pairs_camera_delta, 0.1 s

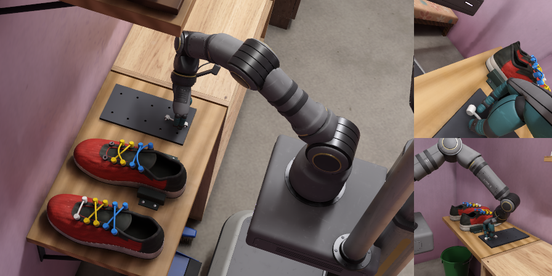R -68 -42 1805, -11 54 84, -17 82 -55, 6, tips 13 26 105, 13 53 105, 5 36 62. Base. Camera 1515, 11 -54 -84

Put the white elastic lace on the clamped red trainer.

position x=+0 y=+1 z=+2 rotation rx=-0.1 ry=+0.1 rz=+0.0 grip=-6 thumb thumb_x=+0 thumb_y=+5 thumb_z=+0 index index_x=+1 index_y=-5 index_z=+0 middle middle_x=+0 middle_y=+0 middle_z=+0 | base forward=+0 left=+0 turn_left=+0.0
